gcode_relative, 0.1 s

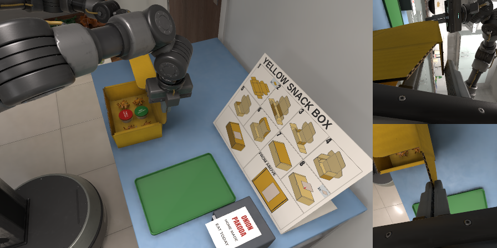R 644 -160 987, -8 24 -97, 100 0 -8, 2. L 607 99 1008, 0 -100 0, -29 0 96, 34. Base. Camera 543 -664 1528, 20 61 -77, 95 -31 0

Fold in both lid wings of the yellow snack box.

T1 G91 G1 X0.4 Y-0.2 Z0.0 A0.0 B0.0 C0.0 S0.2
T2 G91 G1 X-0.2 Y5.9 Z0.5 A-0.1 B0.8 C0.0 S33.7
